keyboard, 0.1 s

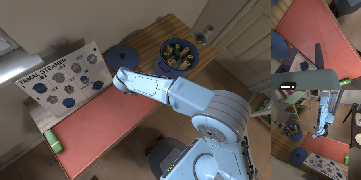R 56 638 236, 29 95 7, 20 1 -98, 56. Base. Camera 1655, 8 93 37, 100 -8 0

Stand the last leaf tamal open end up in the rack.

> a16 f6 s10 i1 q5 l1
